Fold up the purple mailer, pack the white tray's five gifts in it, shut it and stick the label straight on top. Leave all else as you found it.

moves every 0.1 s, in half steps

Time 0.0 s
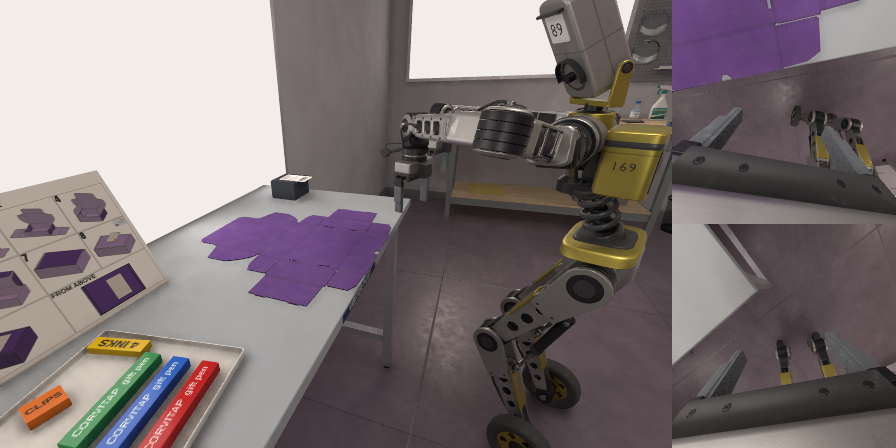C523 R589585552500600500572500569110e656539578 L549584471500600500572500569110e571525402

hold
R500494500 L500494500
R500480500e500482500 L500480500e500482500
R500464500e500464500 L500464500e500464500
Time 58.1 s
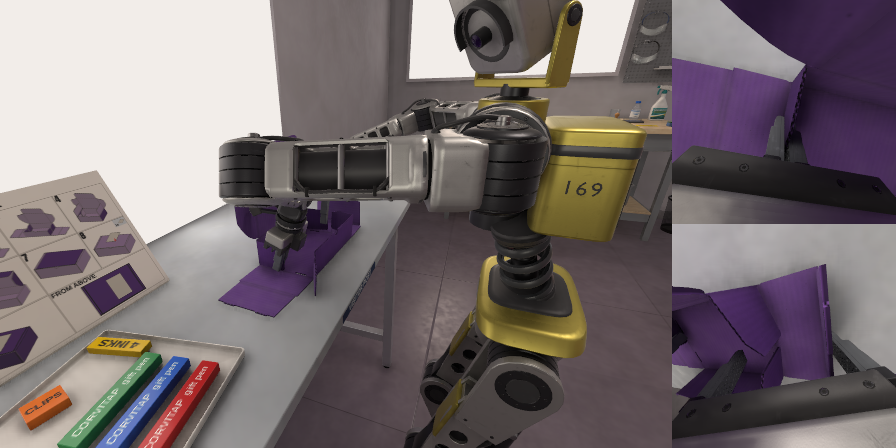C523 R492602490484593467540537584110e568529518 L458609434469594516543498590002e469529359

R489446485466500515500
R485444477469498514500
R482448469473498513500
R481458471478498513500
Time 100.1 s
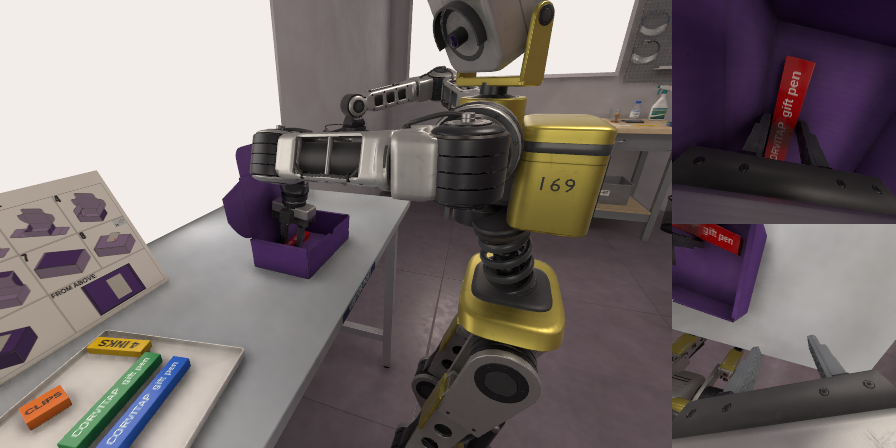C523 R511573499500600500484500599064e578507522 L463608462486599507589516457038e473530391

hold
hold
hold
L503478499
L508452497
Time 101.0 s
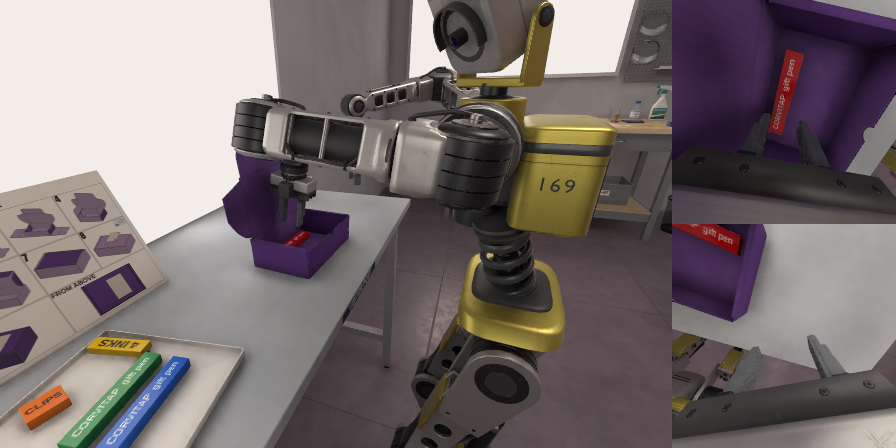C523 R511573499500600500484500599064e578508522 L465587455486599507590516458038e469518384

L471472392498494495500
L463488374498494495500
L460496365498494495500
L461496363498492495500e488492369
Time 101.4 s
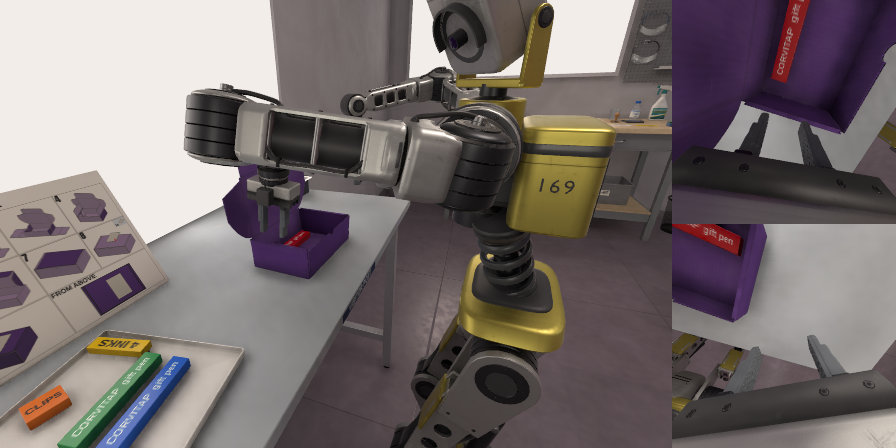C523 R511573499500600500484500599064e578508522 L458584432488599506591513462042e462514358

L462496365498492495500e501492374
L460496365498494495500e513498372
L458498366496494494500e522508378
L452500368496492494504e530510389
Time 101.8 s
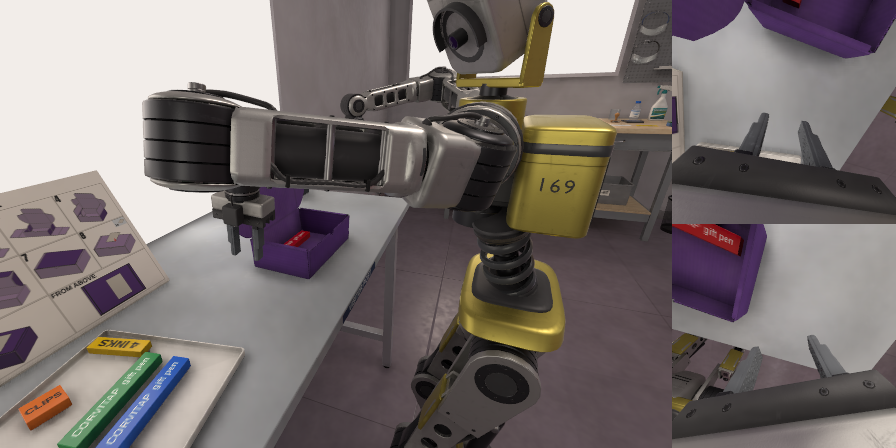C523 R511573499500600500484500599064e578508522 L450583403492600504594509466042e465514331

L446502374498492495500e535510404
L437502379498494495500
L430504383498494495500
L424508385498492495503
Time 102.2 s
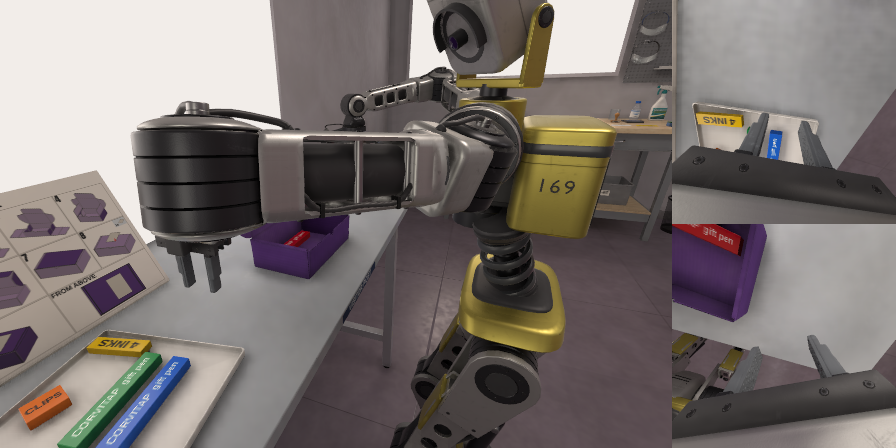C523 R511573499500600500484500599064e578508522 L434583373496600503596505472042e473517312

L422508386497492497500
L419508387497492497500e515506478
L422512391497494497500
L429518402497494497500
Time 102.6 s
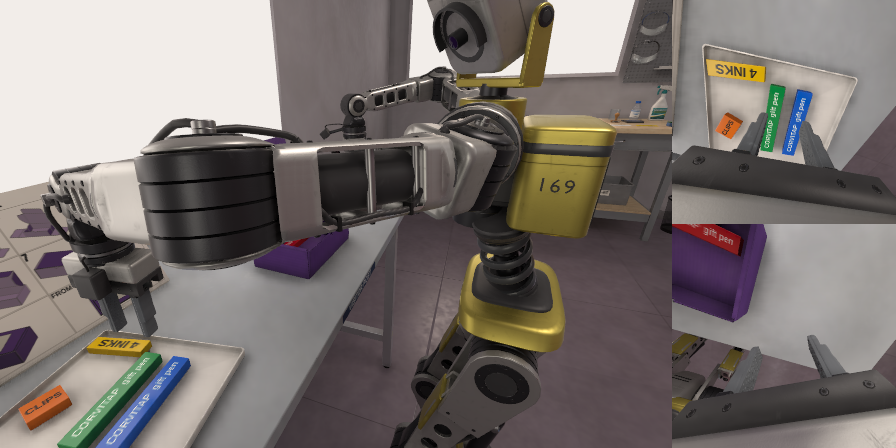C523 R511573499500600500484500599064e578508522 L417586349499600501597501477045e476519307

L450542429
L470560461498498499504
L487546484
L494516498499500502497
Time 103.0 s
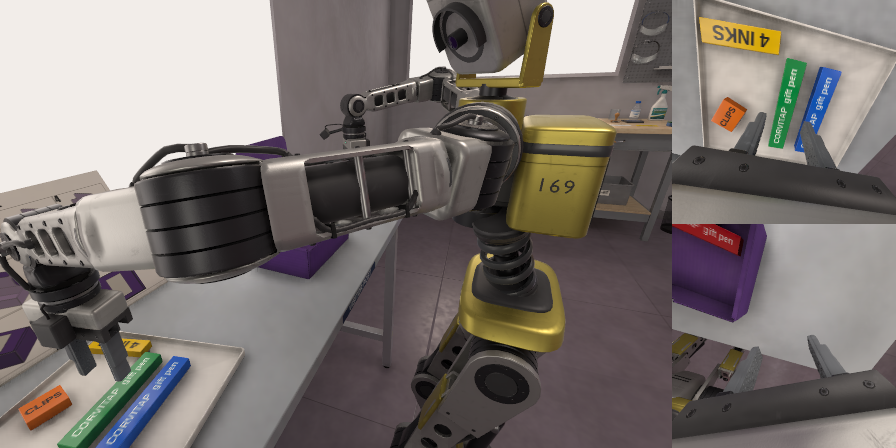C523 R511573499500600500484500599064e578508522 L412595341501600500598499478049e474523309

hold
hold
L500500500
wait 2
L501524503500498500495
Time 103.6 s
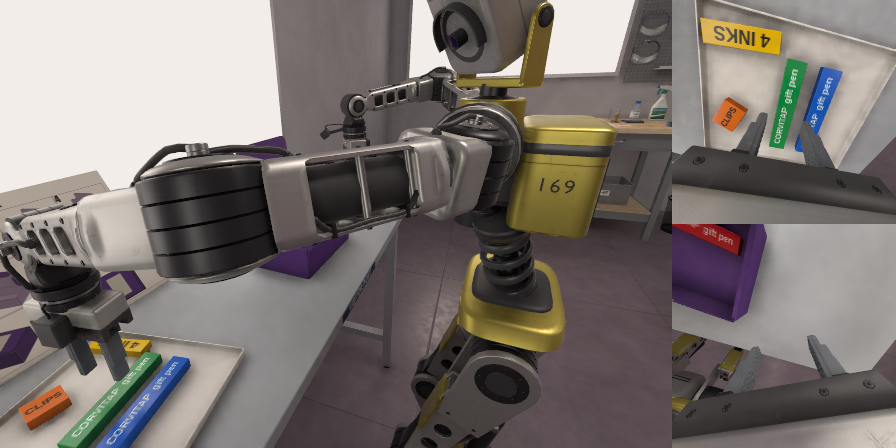C523 R511573499500600500484500599064e578508522 L412595341500600500598500478046e474523309

L503550503
L504560501e492516510
L502554501e491512512
L500536500
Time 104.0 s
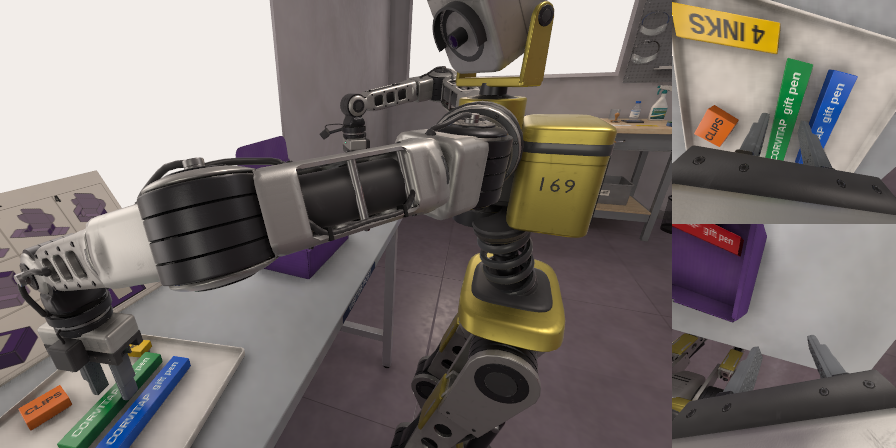C523 R511573499500600500484500599064e578508522 L412606341500600500598500479041e473526311

L500516500
L500504500
hold
hold
L500500500500500500479
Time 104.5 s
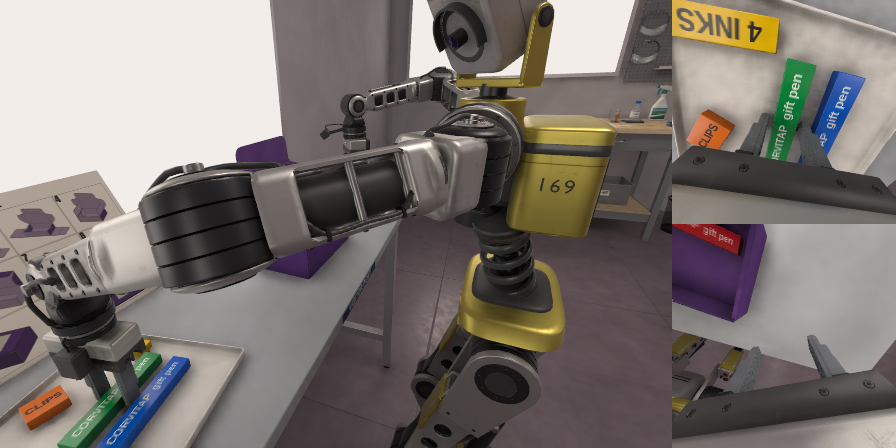C523 R511573499500600500484500599064e578508522 L412609341500600500598500479041e472527311

hold
hold
hold
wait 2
L500480500
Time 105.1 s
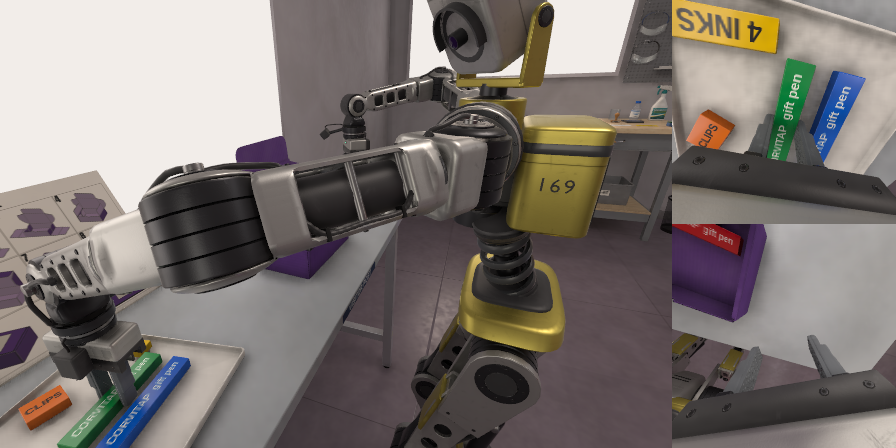C523 R511573499500600500484500599064e578508522 L412608341500600500598500479029e472527311

L500454500
L500422500
L503404508
L519414529500502500500
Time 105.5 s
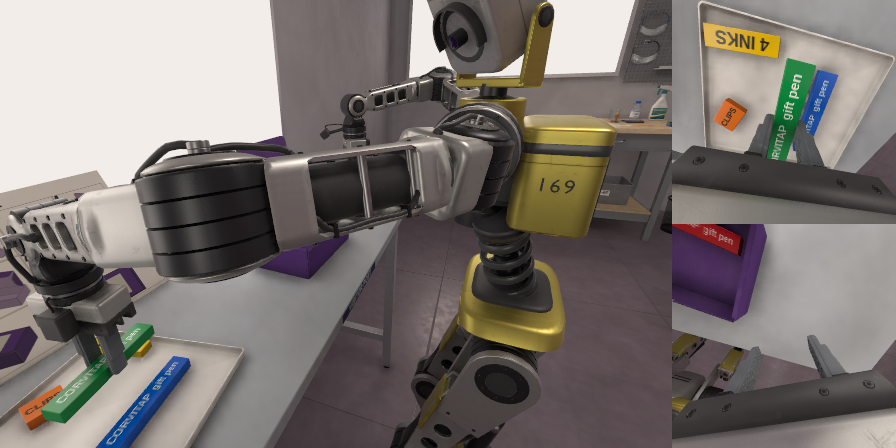C523 R511573499500600500484500599064e578508522 L413591342499600500598501479029e475523308

L535438554498504499500e503474499
L552464582499506497500e497480507
L565484604501506498500e488484519
L570496613500506500500
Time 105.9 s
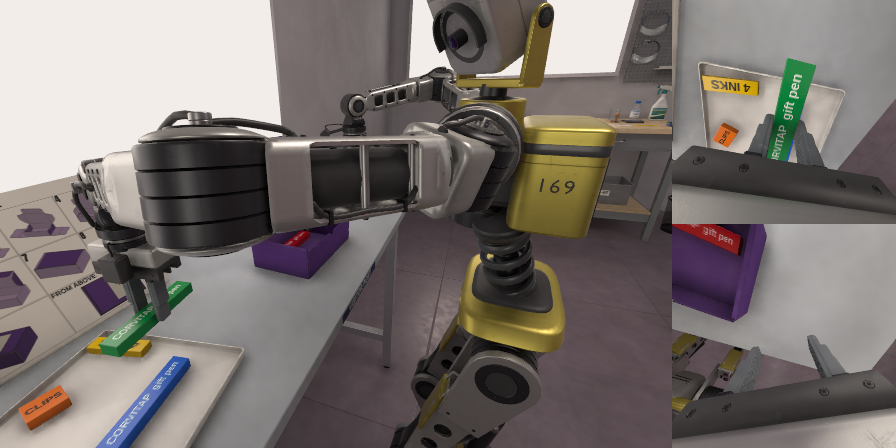C523 R511573499500600500484500599064e578508522 L425584362500600500597500475029e474518309

L571498615500508500500
L571496615501508498500
L571496615501506498500e472482560
L572498614500506500500
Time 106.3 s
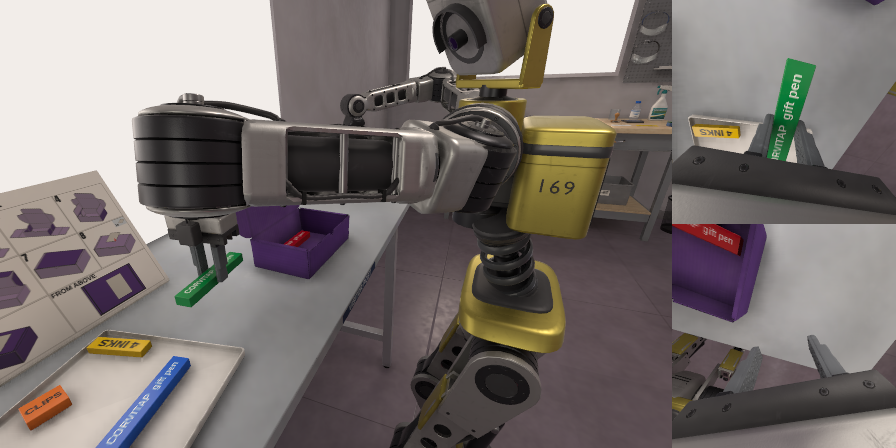C523 R511573499500600500484500599064e578508522 L440584387500600499595500470029e469516320

L572496614500508500500
L569496615503508499500
L567498616503506499500e480488597
L563498619500506500500e486488608
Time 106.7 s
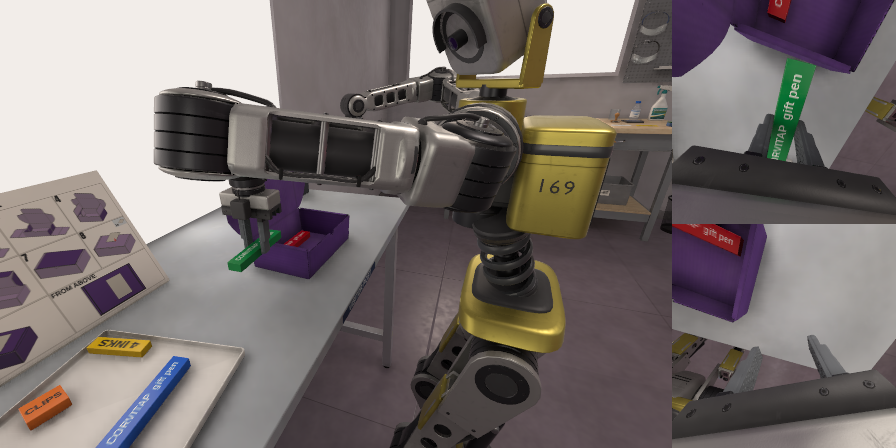C523 R510573499500600500484500599064e578508522 L455583412500600500594500465029e463513339

L560498622500508500500e494494616
L555502624502508501500e503502619
L549504624502506501500e514506619
L546504625502506501500e525512619
